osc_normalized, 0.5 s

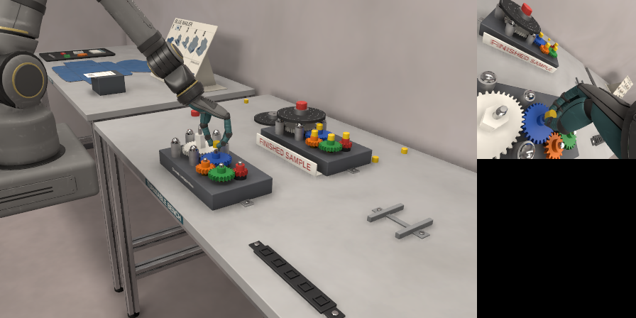R 451 -89 99, 0 0 -100, 79 -61 0, 9, tips 13 27 104, 17 51 105, 3 47 105. Base. Camera 15 -911 457, 47 79 -40, 86 -52 0

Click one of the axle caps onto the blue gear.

[0.003, 0.000, -0.008, 0.000, 0.000, 0.000, 1.00, 0.000, 0.000, 0.000, 0.000, 0.000, 0.000, 0.000, 0.000, 0.000, 0.000, 0.000, 0.000]
